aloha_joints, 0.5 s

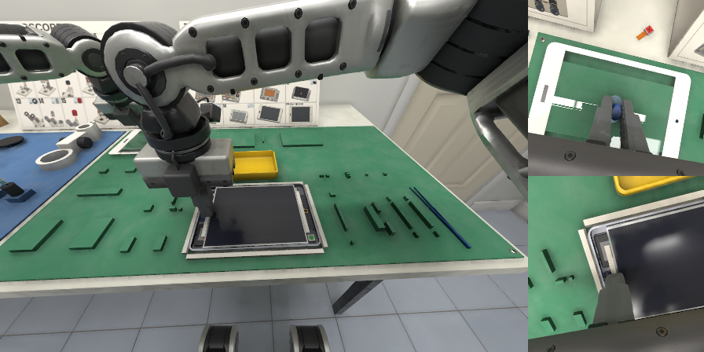R joints 115 -3 -95 95 -65 83 -88, 312 97 21, 1 0 -100, 4 -100 0, 0. L joints 124 50 -122 90 95 -65 40, 565 299 34, 43 2 -90, 5 -100 0, 11. Torso joints 163. Base. Head 0 41. Camera 123 0 260, 75 0 -66, 0 -100 0
[2.157, 0.869, -2.126, 1.570, 1.657, -1.140, 0.704, 0.10, 2.016, -0.046, -1.654, 1.658, -1.138, 1.443, -1.530, 0.00, 0.163, 0.000, 0.000, 0.000, 0.000, 0.722]

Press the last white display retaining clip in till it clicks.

[2.153, 0.867, -2.126, 1.567, 1.662, -1.140, 0.701, 0.00, 2.009, -0.046, -1.654, 1.658, -1.136, 1.443, -1.530, 0.00, 0.162, 0.000, 0.000, 0.000, 0.000, 0.721]
